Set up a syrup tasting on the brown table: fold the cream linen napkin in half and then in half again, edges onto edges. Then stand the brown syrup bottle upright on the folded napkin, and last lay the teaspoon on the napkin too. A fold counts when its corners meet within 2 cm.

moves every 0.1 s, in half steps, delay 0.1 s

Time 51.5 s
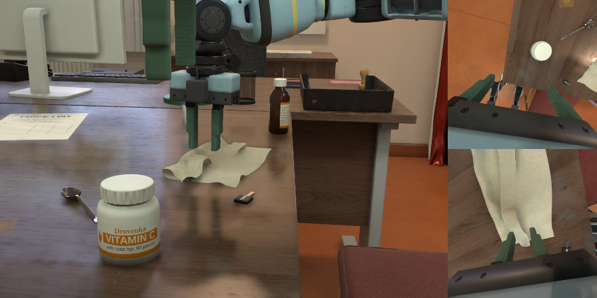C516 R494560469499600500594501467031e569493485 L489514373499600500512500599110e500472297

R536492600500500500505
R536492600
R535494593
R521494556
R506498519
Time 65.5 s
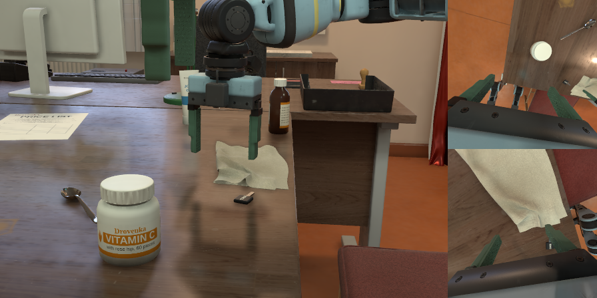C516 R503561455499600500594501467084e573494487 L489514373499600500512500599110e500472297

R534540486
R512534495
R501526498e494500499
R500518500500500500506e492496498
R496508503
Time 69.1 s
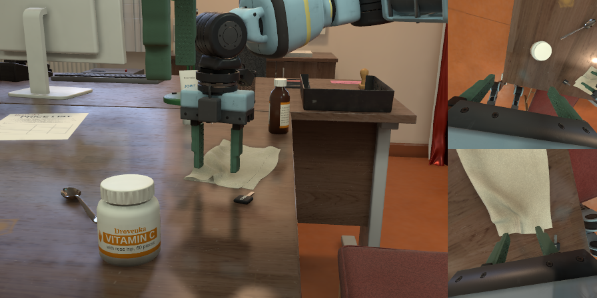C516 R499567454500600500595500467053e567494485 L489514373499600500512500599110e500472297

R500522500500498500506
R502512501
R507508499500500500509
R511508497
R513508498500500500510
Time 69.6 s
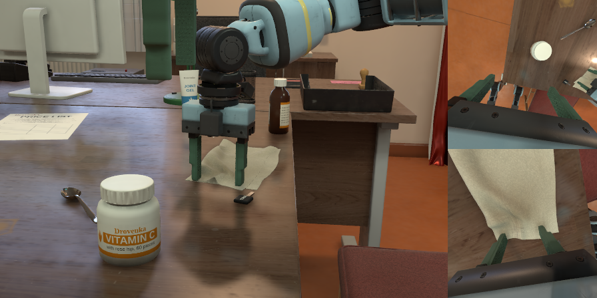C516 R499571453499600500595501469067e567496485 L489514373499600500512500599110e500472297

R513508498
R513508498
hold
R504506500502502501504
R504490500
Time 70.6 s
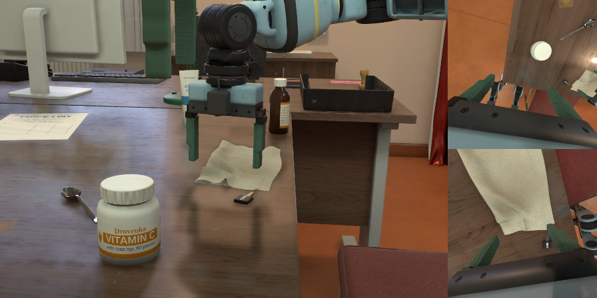C516 R502561451499600500595501468100e570492486 L489514373499600500512500599110e500472297

hold
hold
R496528482500514500460
R493554469499524497500
R495556475499518497500
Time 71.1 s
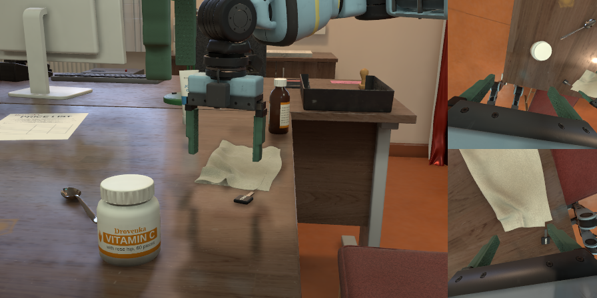C516 R502561450500600500593501464099e569492485 L489514373499600500512500599110e500472297

R497542492
R500530500
R500522500
R500512500
hold
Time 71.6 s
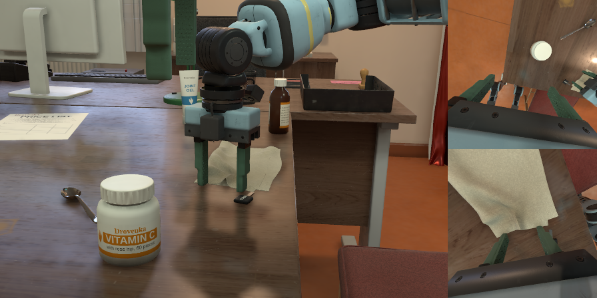C516 R501571447500600500590500457060e565495484 L489514373499600500512500599110e500472297

hold
R501502498
R502496501
R503494504
R503498506
R503506504
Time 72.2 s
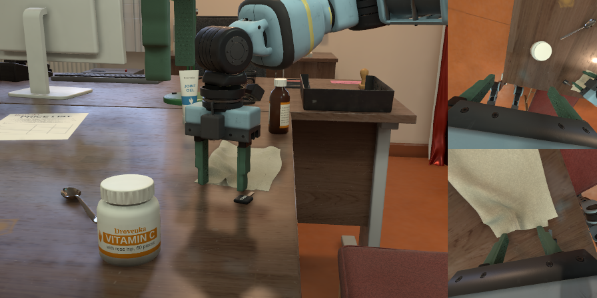C516 R501571447501600500590499457060e565495484 L489514373499600500512500599110e500472297

R501514503
hold
R500510500500500500507
R499510502
R496510503498500499508
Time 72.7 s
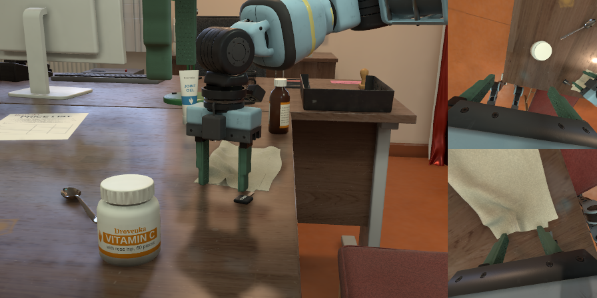C516 R501571447500600500590500457066e566496484 L489514373499600500512500599110e500472297

R494510503
R493510505500500500507
R493510505
R493510505
hold
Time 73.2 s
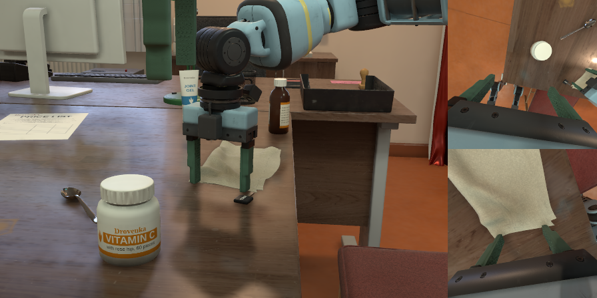C516 R500571448500600500590500457080e565496484 L489514373499600500512500599110e500472297

R495510504
R490510506
R482510509
R477510510
R479506510500500500503
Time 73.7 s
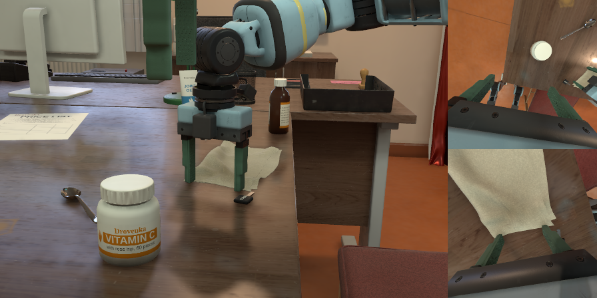C516 R497571449500600500590500457080e563496484 L489514373499600500512500599110e500472297

R487492507
R495472504500496500518
R500444504500490500500
R502430505500484500500e515474506
R500452504499488502500
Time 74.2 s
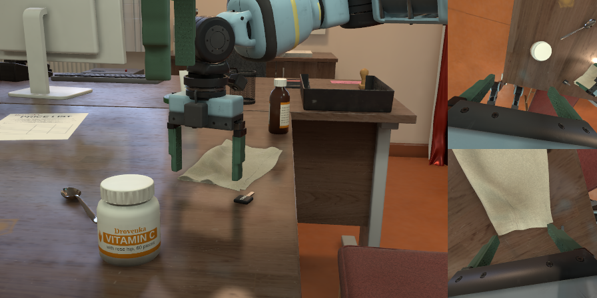C516 R494565451500600500592500460100e563494483 L489514373499600500512500599110e500472297

R499484502
hold
hold
R510500516500484500495
R520500535500468500490
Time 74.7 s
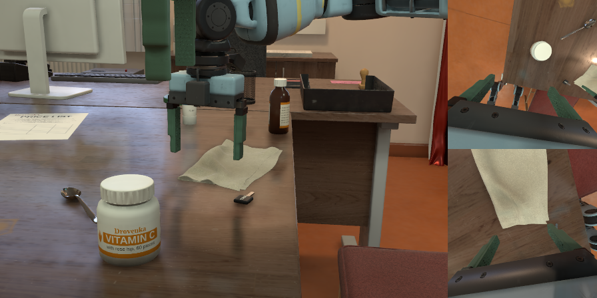C516 R494559452499600500594500465100e564492484 L489514373499600500512500599110e500472297

R523500543500464500500
R521498542503462499495
R522498541503462499500
R522500541500462500496
R523500542500462500500
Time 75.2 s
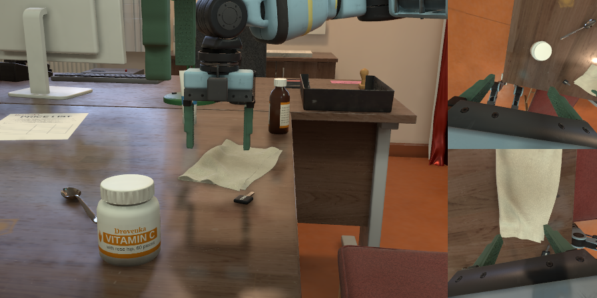C516 R500559462500600501600500498085e572493486 L489514373499600500512500599110e500472297

R523500542500464500495
R522500541500462500500
R521498542501462498495
R523498543501462498500
R522498541500462500495
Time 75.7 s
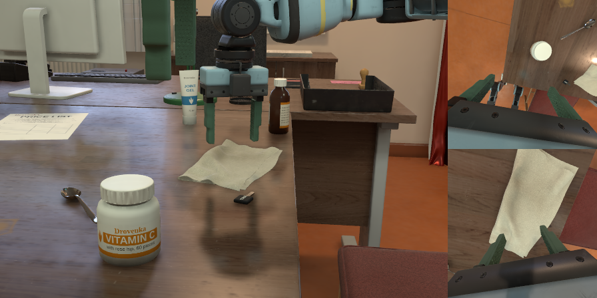C516 R506559474500600500594500533071e581493488 L489514373499600500512500599110e500472297

R522500541500462500500
R522500541500464500495
R522500541500462500500
R523498542500462500496
R523498542500462500500
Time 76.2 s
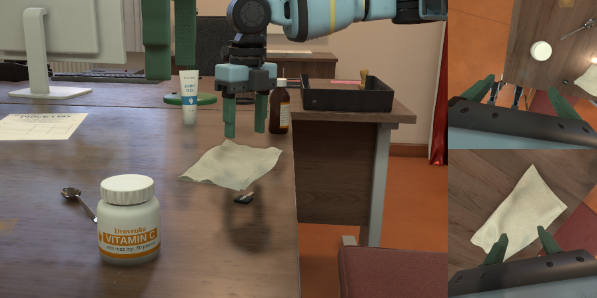C516 R512558485499600500577500564061e589494489 L489514373499600500512500599110e500472297

R521500542500462500495
R522500541503462499500
R522498541503462499495
R522498541500462500500
R520500540500466500500
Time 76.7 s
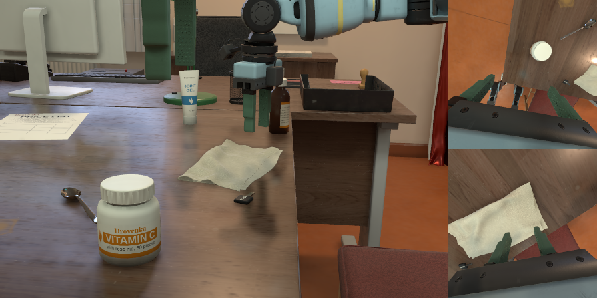C516 R518558496500600501549500587047e595494489 L489514373499600500512500599110e500472297

R512500524500478500500
hold
hold
hold
R494532512497500501503
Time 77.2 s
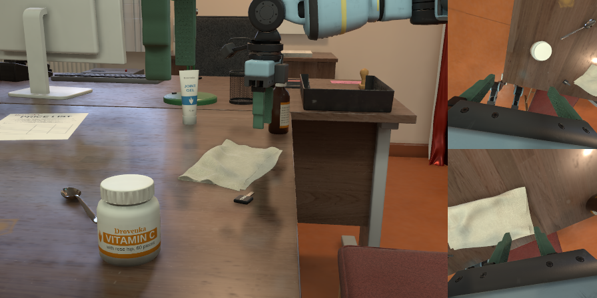C516 R521558502500600500533500594047e597494489 L489514373499600500512500599110e500472297

R486560522495500502500
R489562517495500502500
R496544507
R499530502
R500520500
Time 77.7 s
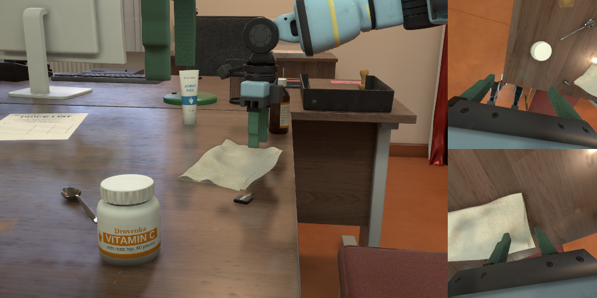C516 R519569505499600497533503594050e592496489 L489514373499600500512500599110e500472297

R500510500
hold
hold
R498504499500500500496
R499504497502500501489
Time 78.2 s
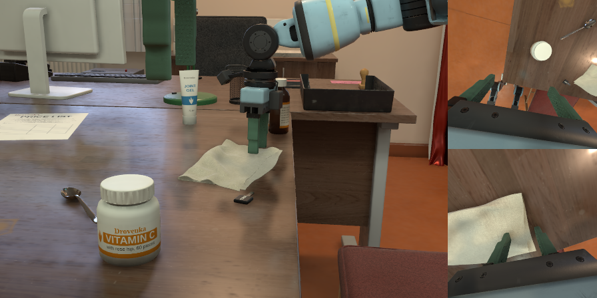C516 R519572505499600497534503594050e592496489 L489514373499600500512500599110e500472297

R497504494
R498504495500502500490
R497504492500500500490
R497504492501500498490
R498504490501500498490
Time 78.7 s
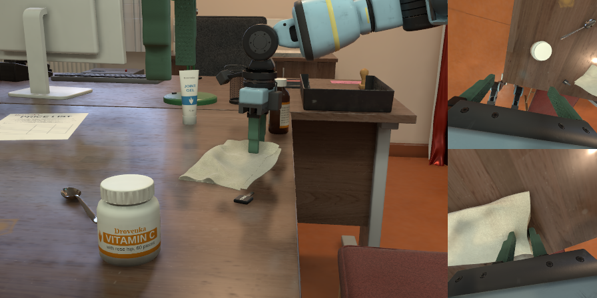C516 R518571503498600498534502594022e592496489 L489514373499600500512500599110e500472297

R497504492500500500490
R497504489500500500491
R497504489500500500495
R497504489500500500495
R497504492
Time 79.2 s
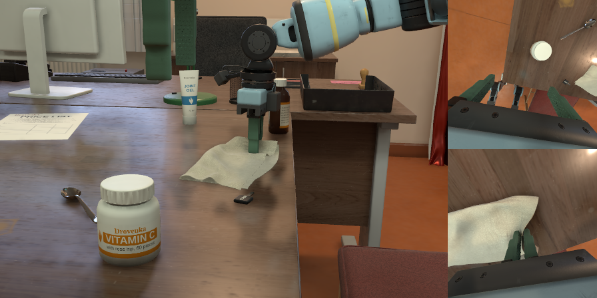C516 R517571501499600498534502594003e591496489 L489514373499600500512500599110e500472297

R498504495
R498502495
hold
R499500497
R499494497
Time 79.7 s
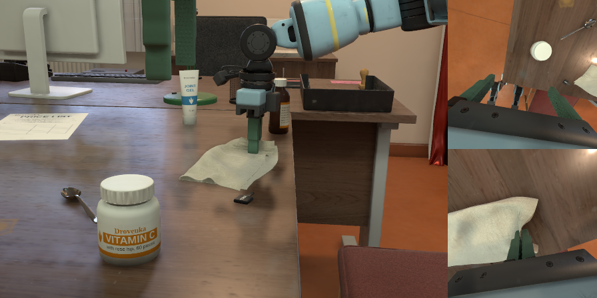C516 R517571500499600498534502594003e591496489 L489514373499600500512500599110e500472297

R499488497503500499500
R498486495
R498488495503500499500
R499492497
hold
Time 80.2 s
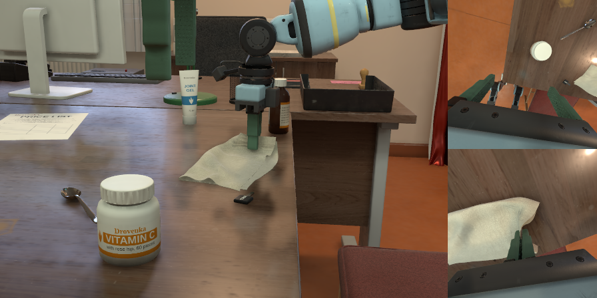C516 R516569499499600500534500594003e591496489 L489514373499600500512500599110e500472297

hold
hold
R497476492
R494454481
R491446475
R490450472
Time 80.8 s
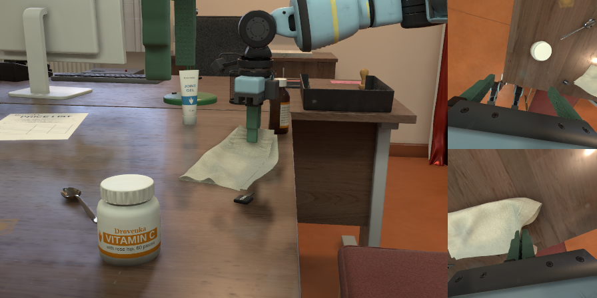C516 R516564497499600500534500594003e592495489 L489514373499600500512500599110e500472297

R488454467
R487458460
R483464455
R483474451
R480482447
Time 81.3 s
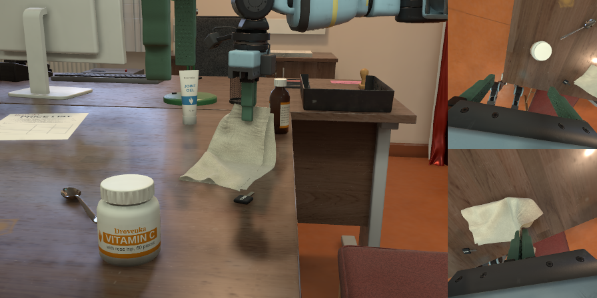C516 R512551487499600500534500594003e590494489 L489514373499600500512500599110e500472297

R481488450
R488494467
hold
hold
hold
